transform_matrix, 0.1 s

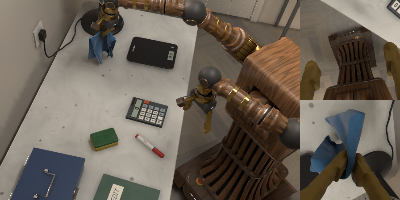R 486 -615 918, 4 -30 -95, 12 -95 30, 3. L 425 -62 920, 0 0 -100, 0 -100 0, 100. Camera 1096 444 1965, -42 -48 -77, -82 56 10
right matrix: 0.992 0.122 0.041 0.486 0.129 -0.947 -0.295 -0.615 0.002 0.298 -0.955 0.918; gripper: 0.003
left matrix: 1.000 0.000 0.000 0.425 0.000 -1.000 0.003 -0.062 0.000 -0.003 -1.000 0.920; gripper: 0.100

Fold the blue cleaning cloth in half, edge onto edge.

right matrix: 0.992 0.123 0.040 0.487 0.129 -0.947 -0.294 -0.615 0.002 0.297 -0.955 0.918; gripper: 0.000
left matrix: 1.000 0.000 0.000 0.426 0.000 -1.000 0.002 -0.062 0.000 -0.002 -1.000 0.919
